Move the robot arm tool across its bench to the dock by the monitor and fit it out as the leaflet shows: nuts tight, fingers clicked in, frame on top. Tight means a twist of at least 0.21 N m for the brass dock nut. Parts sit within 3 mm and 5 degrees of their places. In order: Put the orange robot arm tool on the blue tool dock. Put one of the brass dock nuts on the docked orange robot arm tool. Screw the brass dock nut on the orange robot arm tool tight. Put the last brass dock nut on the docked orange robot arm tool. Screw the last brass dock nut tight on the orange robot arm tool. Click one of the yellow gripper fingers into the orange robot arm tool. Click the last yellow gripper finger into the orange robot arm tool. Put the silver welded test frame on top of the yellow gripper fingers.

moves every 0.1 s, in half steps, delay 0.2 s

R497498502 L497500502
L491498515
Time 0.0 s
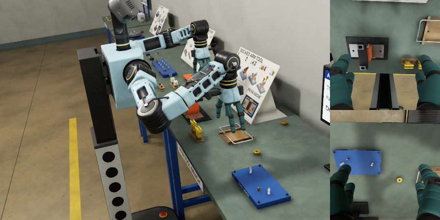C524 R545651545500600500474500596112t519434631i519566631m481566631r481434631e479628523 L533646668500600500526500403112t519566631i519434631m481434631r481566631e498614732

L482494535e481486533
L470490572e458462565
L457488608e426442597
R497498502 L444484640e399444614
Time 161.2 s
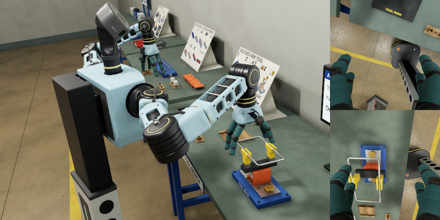C524 R551647496505600503403506475112t519435631i519565631m481565632r481435631e490611447 L473637675499600500552500415112t519566631i519434631m481434631r481566631e403611682

hold
hold
hold
hold
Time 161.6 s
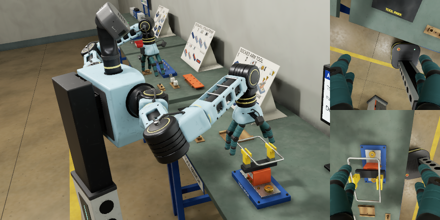C524 R551647496505600503403506475112t519435631i519565631m481565632r481435631e490611447 L473637675499600500552500415112t519566631i519434631m481434631r481566631e403611682

hold
hold
hold
hold
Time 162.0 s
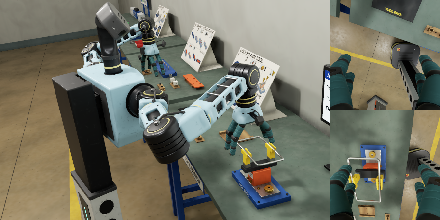C524 R551647496505600503403506475112t519435631i519565631m481565632r481435631e490611447 L473637675499600500552500415112t519566631i519434631m481434631r481566631e403611682

done
